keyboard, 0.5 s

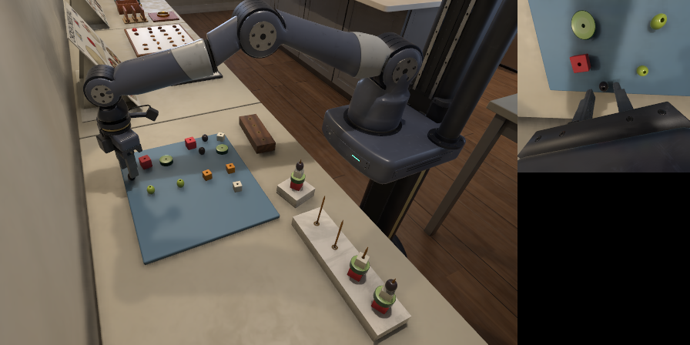R -304 538 608, 0 100 0, 71 0 -70, 37. Base. Camera 590, 3 66 75, 100 -5 0

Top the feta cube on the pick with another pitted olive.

> a1 f21
